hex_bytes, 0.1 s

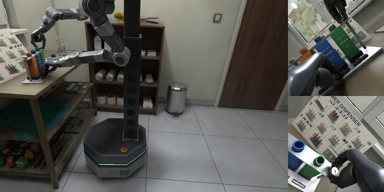R -703 275 1234, 0 100 0, -98 0 -21, 20, tips 15 28 125, 24 62 126, 7 63 126, -10 40 66, -21 39 59. L -617 409 1102, -58 82 0, 82 58 1, 0, tips 12 -48 121, 21 -49 125, 4 -53 127, -12 -47 121, -28 -49 110. Base. Camera 1199, 2 45 89, 100 -5 0

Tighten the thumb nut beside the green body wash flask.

800800800801801873F3C8188A37DF7F47B27F48017C17EB80180D7F0800800800800800800800800800FFF800800800800800800800800800800800800800800800800800800
